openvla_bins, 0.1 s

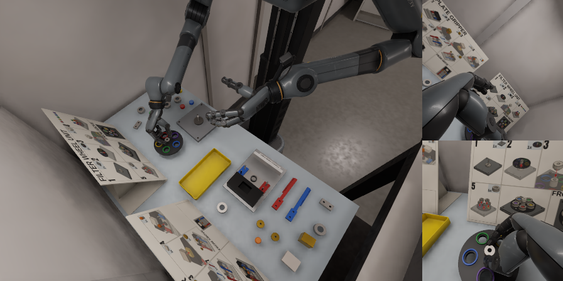R -193 -5 845, 47 72 51, -74 64 -21, 7, tips 16 28 123, 25 58 124, 6 44 68, -13 40 60. L 21 -117 556, -90 -27 34, 34 -92 19, 96, tips 17 13 122, 29 -106 123, 6 -107 125, -18 -107 121. Camera 1643, -6 -52 -85

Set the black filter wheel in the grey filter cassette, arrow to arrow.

136 115 124 129 134 138 0 128 129 127 128 127 127 128 128 127 128 129 127 128 128 128 128 128 128 255 128 128 128 128 128 128 128 128 128 128 128 128
